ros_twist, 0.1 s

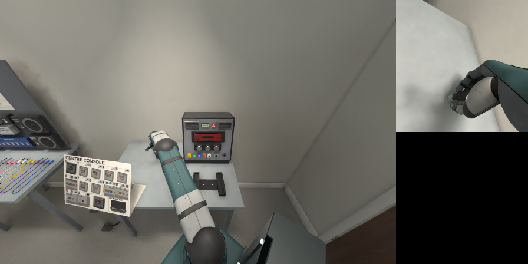R 750 -271 53, -13 -12 -98, 98 -17 -10, 18, tips 15 31 123, 21 63 125, 4 65 125. Base. Head -50 36. Camera -3 106 808, 52 -62 -58, -77 -64 0

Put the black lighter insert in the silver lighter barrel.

twist: {linear: {x: 0.004, y: 0.006, z: 0.121}, angular: {x: 0.00, y: 0.00, z: 0.00}}
gripper: {position: 0.003}
thumb: {thumb_x: 0.000, thumb_y: 0.000, thumb_z: 0.000}
index: {index_x: -0.003, index_y: -0.013, index_z: -0.002}
middle: {middle_x: 0.000, middle_y: 0.000, middle_z: 0.000}
cmd_vel: {linear: {x: 0.000, y: 0.000}, angular: {z: 0.00}}
head: {pan: 0.00, tilt: 0.00}
